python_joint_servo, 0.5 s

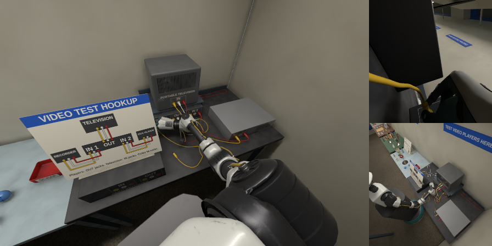R joints 20 25 74 99 -50 -113, 608 -257 50, 77 21 -60, 21 81 55, 1, tips 15 34 124, 16 57 126, 7 44 65, -10 42 58, -22 41 53. Torso joints 367. Base. Head -38 45. Camera 67 -55 669, 53 -43 -73, -62 -79 1
arm.servo_j([0.353, 0.443, 1.293, 1.725, -0.871, -1.972])
arm.gripper.move(0.001)
arm.move_thumb(0.015, 0.034, 0.124)
arm.move_index(0.016, 0.057, 0.126)
arm.move_middle(0.007, 0.044, 0.065)
arm.move_ring(-0.010, 0.042, 0.058)
arm.move_little(-0.022, 0.041, 0.053)
torso.move(0.367)
base.move(0.000, 0.000, 0.000)
head.move(-0.667, 0.790)

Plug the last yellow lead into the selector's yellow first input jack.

arm.servo_j([0.379, 0.434, 1.257, 1.723, -0.881, -1.987])
arm.gripper.move(0.000)
arm.move_thumb(0.016, 0.041, 0.122)
arm.move_index(0.017, 0.051, 0.125)
arm.move_ring(-0.011, 0.042, 0.058)
